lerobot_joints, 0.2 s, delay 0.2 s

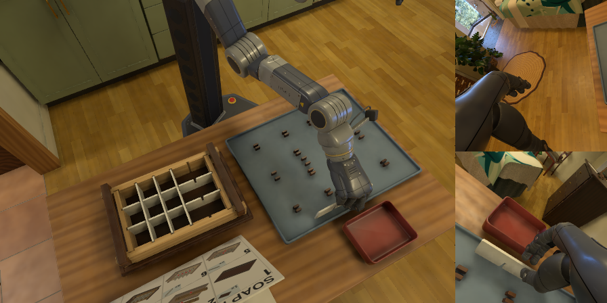R joints 6 43 18 55 -19 -55 10, 669 -388 66, 7 -4 -100, 87 -49 8, 11, tips 15 34 124, 24 59 125, 6 60 125, -10 40 66, -21 39 60. L joints -12 41 -4 111 -8 -115 10, 493 113 266, 0 0 -100, -100 0 0, 96, tips 15 12 123, 21 -106 124, 4 -106 125, -13 -107 122, -28 -104 102. Torso joints 671. Base. Camera 603 -761 759, -32 40 -86, 83 55 -5
{"right_j1.pos": 6.4, "right_j2.pos": 43.3, "right_j3.pos": 18.1, "right_j4.pos": 55.2, "right_j5.pos": -18.9, "right_j6.pos": -55.5, "right_j7.pos": 10.2, "right_grip.pos": 11, "right_thumb_x.pos": 15.1, "right_thumb_y.pos": 34.1, "right_thumb_z.pos": 124.2, "right_index_x.pos": 23.9, "right_index_y.pos": 59.4, "right_index_z.pos": 125.3, "right_middle_x.pos": 5.8, "right_middle_y.pos": 60.4, "right_middle_z.pos": 124.9, "right_ring_x.pos": -9.9, "right_ring_y.pos": 40.1, "right_ring_z.pos": 66.1, "right_little_x.pos": -21.1, "right_little_y.pos": 39.4, "right_little_z.pos": 59.5, "left_j1.pos": -12.3, "left_j2.pos": 40.9, "left_j3.pos": -3.7, "left_j4.pos": 110.6, "left_j5.pos": -7.9, "left_j6.pos": -115.3, "left_j7.pos": 10.2, "left_grip.pos": 100, "left_thumb_x.pos": 15.0, "left_thumb_y.pos": 12.0, "left_thumb_z.pos": 123.1, "left_index_x.pos": 21.1, "left_index_y.pos": -105.7, "left_index_z.pos": 124.2, "left_middle_x.pos": 4.0, "left_middle_y.pos": -106.2, "left_middle_z.pos": 125.3, "left_ring_x.pos": -12.6, "left_ring_y.pos": -106.9, "left_ring_z.pos": 121.5, "left_little_x.pos": -28.2, "left_little_y.pos": -104.4, "left_little_z.pos": 102.2, "t1.pos": 671.0, "forward.pos": 0.0, "left.pos": 0.0, "turn_left.pos": 0.0}

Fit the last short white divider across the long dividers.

{"right_j1.pos": 6.6, "right_j2.pos": 42.5, "right_j3.pos": 18.1, "right_j4.pos": 53.6, "right_j5.pos": -19.1, "right_j6.pos": -53.3, "right_j7.pos": 10.8, "right_grip.pos": 11, "right_thumb_x.pos": 15.0, "right_thumb_y.pos": 34.2, "right_thumb_z.pos": 124.3, "right_index_x.pos": 23.9, "right_index_y.pos": 59.3, "right_index_z.pos": 125.3, "right_middle_x.pos": 5.8, "right_middle_y.pos": 60.5, "right_middle_z.pos": 124.9, "right_ring_x.pos": -9.9, "right_ring_y.pos": 40.1, "right_ring_z.pos": 65.7, "right_little_x.pos": -20.9, "right_little_y.pos": 39.4, "right_little_z.pos": 59.7, "left_j1.pos": -12.3, "left_j2.pos": 40.9, "left_j3.pos": -3.7, "left_j4.pos": 110.6, "left_j5.pos": -7.9, "left_j6.pos": -115.3, "left_j7.pos": 10.2, "left_grip.pos": 100, "left_thumb_x.pos": 15.0, "left_thumb_y.pos": 12.0, "left_thumb_z.pos": 123.1, "left_index_x.pos": 21.1, "left_index_y.pos": -105.7, "left_index_z.pos": 124.2, "left_middle_x.pos": 4.0, "left_middle_y.pos": -106.2, "left_middle_z.pos": 125.3, "left_ring_x.pos": -12.6, "left_ring_y.pos": -106.9, "left_ring_z.pos": 121.5, "left_little_x.pos": -28.2, "left_little_y.pos": -104.4, "left_little_z.pos": 102.2, "t1.pos": 671.0, "forward.pos": -0.2, "left.pos": 0.0, "turn_left.pos": 0.0}
